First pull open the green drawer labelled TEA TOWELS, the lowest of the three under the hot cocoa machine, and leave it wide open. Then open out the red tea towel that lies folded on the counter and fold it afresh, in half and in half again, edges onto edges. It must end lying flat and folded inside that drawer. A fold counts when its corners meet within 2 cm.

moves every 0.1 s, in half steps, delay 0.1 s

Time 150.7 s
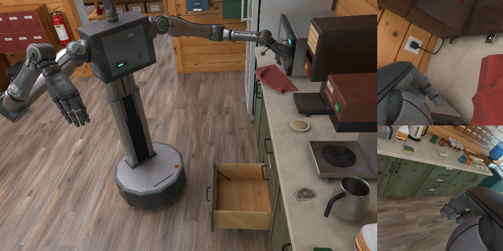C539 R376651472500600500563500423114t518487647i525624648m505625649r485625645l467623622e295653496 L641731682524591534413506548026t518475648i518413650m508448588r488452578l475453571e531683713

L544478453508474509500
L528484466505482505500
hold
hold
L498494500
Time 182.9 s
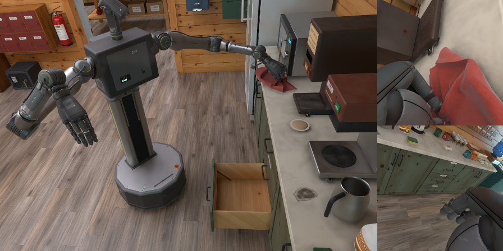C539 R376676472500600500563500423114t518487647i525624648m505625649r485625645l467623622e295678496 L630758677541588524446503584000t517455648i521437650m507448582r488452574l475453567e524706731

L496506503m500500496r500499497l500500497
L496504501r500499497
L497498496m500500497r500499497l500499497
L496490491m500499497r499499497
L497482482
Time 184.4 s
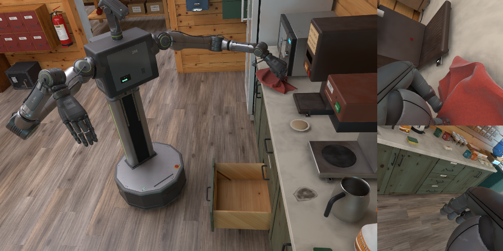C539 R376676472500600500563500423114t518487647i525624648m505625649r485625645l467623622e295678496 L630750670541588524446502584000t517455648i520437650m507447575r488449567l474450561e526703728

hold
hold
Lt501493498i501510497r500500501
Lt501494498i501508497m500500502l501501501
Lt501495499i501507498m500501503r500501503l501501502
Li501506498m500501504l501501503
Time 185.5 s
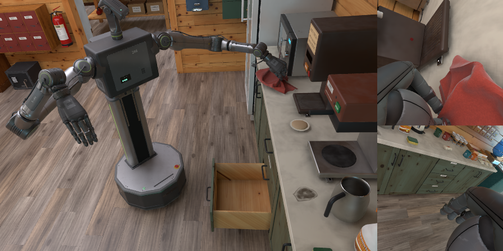C539 R376676472500600500563500423114t518487647i525624648m505625649r485625645l467623622e295678496 L630750670544586527446502584000t517456648i520438650m507448580r488451571l474452564e526704728

L498492502510498486500l501500501
L498494502510498486500t501494499i501506498m500500501
L498494502511498486500m500500501r500501501l500500501
L499494504511500486500
L498492502511500486500m500500501
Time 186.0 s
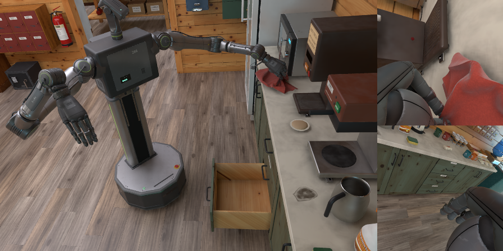C539 R376676472500600500563500423114t518487647i525624648m505625649r485625645l467623622e295678496 L631748671552579533445501584000t517457649i520440649m507448582r489451573l474452566e525706729

L498492502510500486500t501492498i501505498
L498492502510500486500m500500501r500500501
L498494502508500488500l501500501
L498494502508500490500
L500494502504500497500
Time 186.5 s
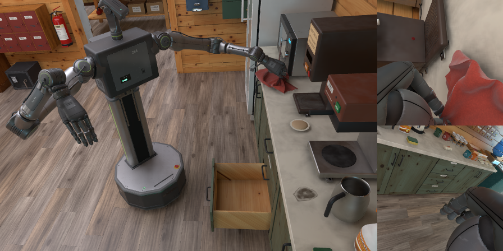C539 R376676472500600500563500423114t518487647i525624648m505625649r485625645l467623622e295678496 L632747671558572538445500584000t517457649i520440649m507448583r489451574l475452567e524708730

L501494504499500504500
L503494504494500509500
L501494504490500512500
L501494504490500514500
L501494504490500514500
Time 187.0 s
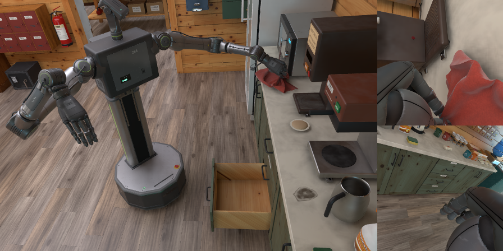C539 R376676472500600500563500423114t518487647i525624648m505625649r485625645l467623622e295678496 L632747672555576536445500584000t517457649i520440649m507448583r489451574l475452567e525706729

L503494504490500514500
L503494504490500514500
L503494504490500514500
L503494504490500514500
L503494504490500514500
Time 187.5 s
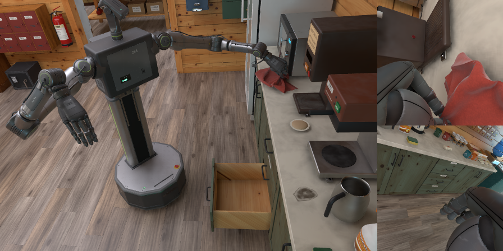C539 R376676472500600500563500423114t518487647i525624648m505625649r485625645l467623622e295678496 L633747672547583531445500584000t517457649i520440649m507448583r489451574l475452567e526703728

L501494504490500514500
L501494504490500514500
L501494504490500514500
L503494504490500514500
L503494504490500514500
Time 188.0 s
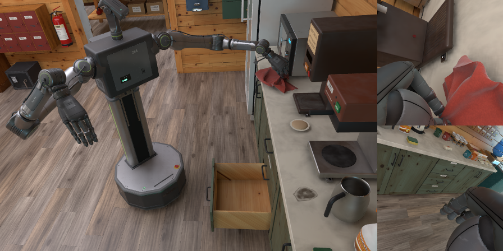C539 R376676472500600500563500423114t518487647i525624648m505625649r485625645l467623622e295678496 L633747672539589525445500584000t517457649i520440649m507448583r489451574l475452567e528701726

L503494504490500514500
L502494502490500514500
L500494502
hold
hold
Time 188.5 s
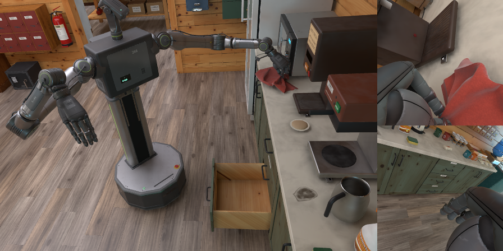C539 R376676472500600500563500423114t518487647i525624648m505625649r485625645l467623622e295678496 L634747673532593521445500584000t517457649i520440649m507448583r489451574l475452567e530700724

hold
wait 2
L511500496503500495500
L527504491506500489500
L540510486509500484500
L544516483511500484500
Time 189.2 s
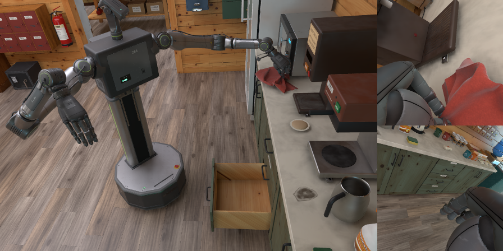C539 R376676472500600500563500423114t518487647i525624648m505625649r485625645l467623622e295678496 L636747672534591522445500584000t517457649i520440649m507448583r489451574l475452567e531701720

L538520487511500484500
L528524488510500486500
L517526493
L511526496504500491500
L506518499
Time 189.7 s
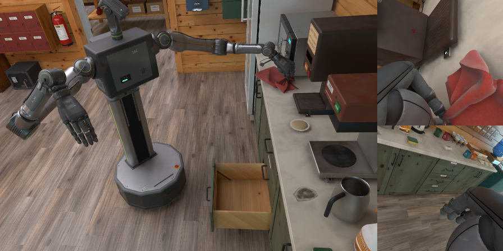C539 R376676472500600500563500423114t518487647i525624648m505625649r485625645l467623622e295678496 L643752670541587527445500584000t517457649i520441649m507448583r489451574l475452567e532706713

L502512500
hold
hold
hold
hold
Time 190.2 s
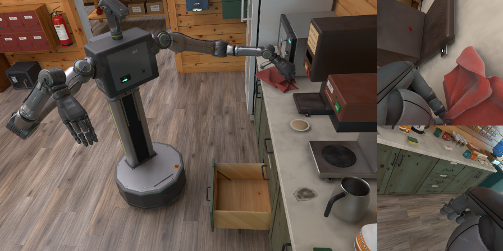C539 R376676472500600500563500423114t518487647i525624648m505625649r485625645l467623622e295678496 L644754670543586528445500584000t517457649i520441649m507448583r489451574l475452567e532707712

L496504501t501494498i500502499m500500501
L496512501t501502499i499492501m500500503r500500502l500501502
L496512501t501510499i498481502m500500505l500501503
Lt501513499i498481501r500501503l500501503
Li498481500r499500502l500500502
Li499490499r500500502
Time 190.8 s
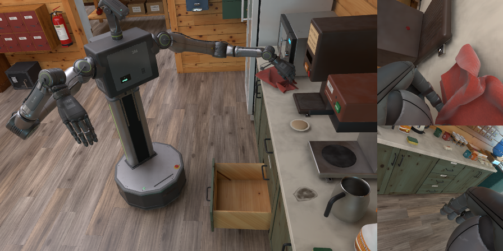C539 R376676472500600500563500423114t518487647i525624648m505625649r485625645l467623622e295678496 L644756670543586528445500584016t518470648i518422650m507448588r488452577l475454570e532708712

L496498501
L496494501i500499499r500500501
L494480499502500498500
L489462498505500493500
L491448496506500489500
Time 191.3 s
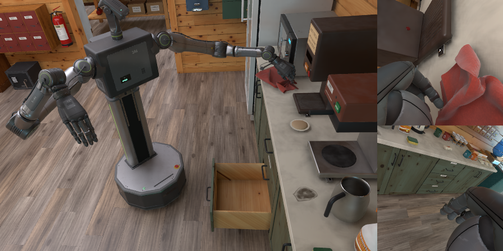C539 R376676472500600500563500423114t518487647i525624648m505625649r485625645l467623622e295678496 L644754669544585529445500584021t518471648i518417649m507448588r488452578l474453571e531708713

L497444493508500486500
L510450490510500486500
L526460489511500484500
L538470487511500484500
L540478486511500484500
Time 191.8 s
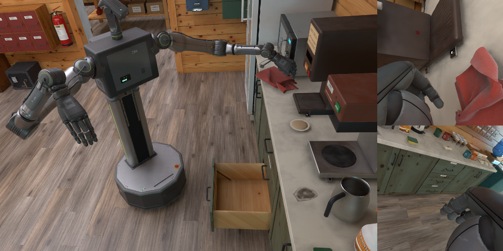C539 R376676472500600500563500423114t518487647i525624648m505625649r485625645l467623622e295678496 L647745668552578534445500584021t518472648i518417649m507448588r488452578l474453571e532707712

L529484490508500488500
hold
hold
hold
hold
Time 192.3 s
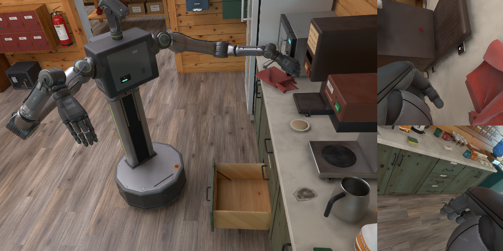C539 R376676472500600500563500423114t518487647i525624648m505625649r485625645l467623622e295678496 L651743667556575537445500584021t518472648i518417649m507448588r488452578l474453571e533707708

L498498500
L500500500
L506506499500508500500
L514514497502516500500
L520524496502524500500
L524530497502528500500
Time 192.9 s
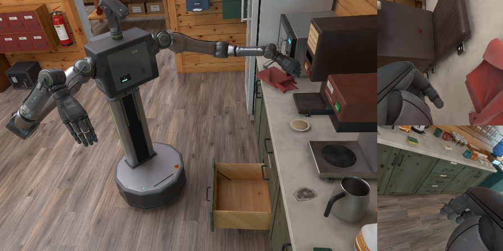C539 R376676472500600500563500423114t518487647i525624648m505625649r485625645l467623622e295678496 L653745667557574535449499586021t518472648i518417649m507448588r488452578l474453571e534707706

L528532495502530500500
L526534497502528500500
L518534499502524500500
L508536500502516500500
L498536502
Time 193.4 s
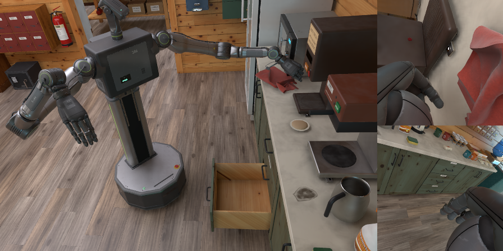C539 R376676472500600500563500423114t518487647i525624648m505625649r485625645l467623622e295678496 L658751665562574525464498593021t518471648i518417649m507448588r488452578l474453571e537705699

L493532505
L489528506
L487522507
L489514504
hold
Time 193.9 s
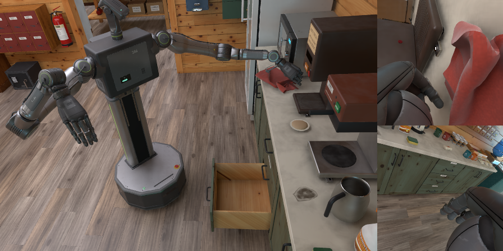C539 R376676472500600500563500423114t518487647i525624648m505625649r485625645l467623622e295678496 L657759666563574524468497595021t518471648i518417649m507448588r488452578l474453571e536707697

hold
L494500501
hold
hold
hold
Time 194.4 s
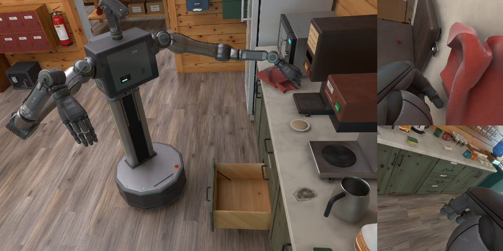C539 R376676472500600500563500423114t518487647i525624648m505625649r485625645l467623622e295678496 L657759666563574523468498595021t518471648i518417649m507448588r488452578l474453571e536707698

L496500503502500502500
L496502501502498502500
hold
hold
Li501501500
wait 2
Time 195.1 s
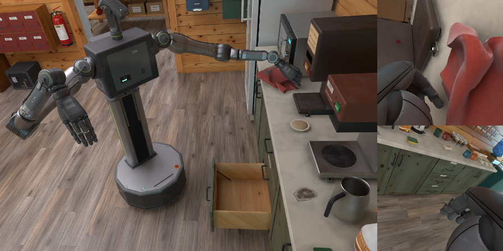C539 R376676472500600500563500423114t518487647i525624648m505625649r485625645l467623622e295678496 L657759666563574524467497594021t518472648i518417649m507448588r488452578l474453571e536708697

L495502505t500496500i500504500
L495502507t500495500i500505500
L494502509i500505500
L494502511t500496500i501507500
L494502511t500496500i501507500
L494502513t500496500i501508499
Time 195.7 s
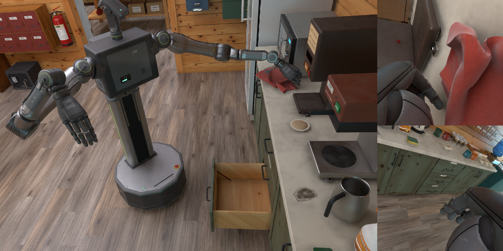C539 R376676472500600500563500423114t518487647i525624648m505625649r485625645l467623622e295678496 L656759667563574524467497594014t518466648i517420650m507448588r488452578l474453571e536708698

L494502513t499496500i501509499
L494504513t500496500i501509499
L494504511t500496500
L494504511t500496500i501508499
L494504513t500496500i501508499
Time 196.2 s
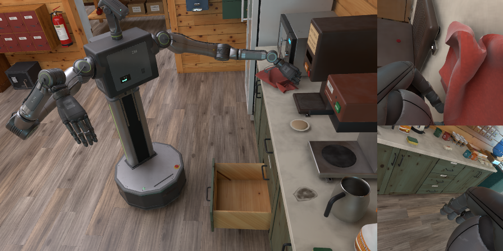C539 R376676472500600500563500423114t518487647i525624648m505625649r485625645l467623622e295678496 L656759668563574524467497594003t518459648i518428650m507448588r488452578l474453571e535708701

L494504513t500496500
L494504513t500496500i501507500
L494504513t500496500i501507500
L494504511502500502500t500496500i501509499
L496502509t500496500i502511497
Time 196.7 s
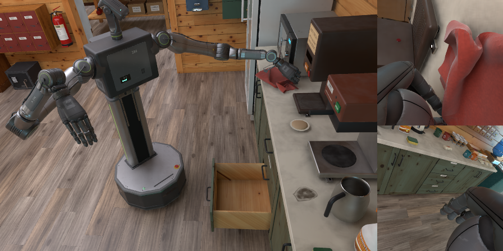C539 R376676472500600500563500423114t518487647i525624648m505625649r485625645l467623622e295678496 L655759670563574524467497594000t518453648i519434651m507448588r488452578l474453571e534708702

L496492503t500496500
L497480496t500495500
L496468491t500491499
L496458489t501492498i501505499
L493456487t501488496i501509497m500500498r500500498l501500498
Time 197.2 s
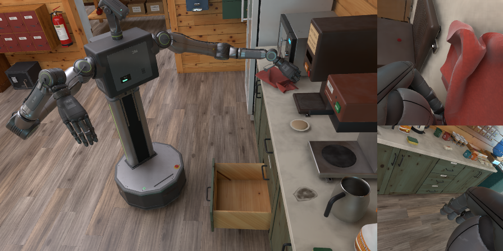C539 R376676472500600500563500423114t518487647i525624648m505625649r485625645l467623622e295678496 L655756669562574525467496594000t517453650i520440649m507448588r488452578l474453571e535707703

L494460489t502484494i502514495m500500496r500500496l501500497
L495470493
L497482496m500500496r500500497l501500497
Lt501497499i500499500m500500496r500499497l500499497
Lm500501500r500499500l500499500
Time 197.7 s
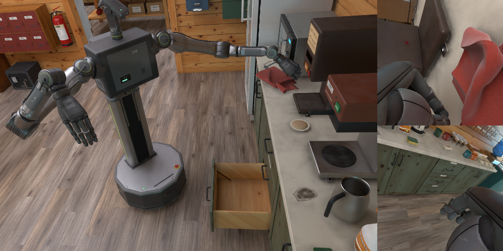C539 R376676472500600500563500423114t518487647i525624648m505625649r485625645l467623622e295678496 L655751668562574525467496594000t517452649i520439649m507448582r488452574l475453566e535706704

Lt502493498i501503499m500501503r500500502l500500502
Lm500500503
Lt501494498m500499500r499500500l500501500
Lt501495498r500500499l500500499
Li500504499m500500499
Li500505498
L496496503t501496499i500504499
L494496509498498500500t501504500i500495501m500500501r500500501l501500501
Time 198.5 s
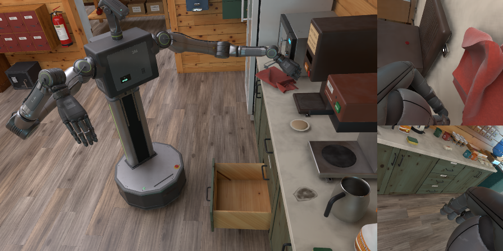C539 R376676472500600500563500423114t518487647i525624648m505625649r485625645l467623622e295678496 L655751668562574525467496594000t517452648i520438650m507448583r489452574l474453567e535706704

L491494518496498501500t501515500i499484501m500500504r500500502l500500502
L490494524494496501500t501518500i499480500m500500505r500500502l500501503
L491494526492496500500i499486499r500500503l500500502
L491494526492496500500i499492499l500500502
L491492526492496500500
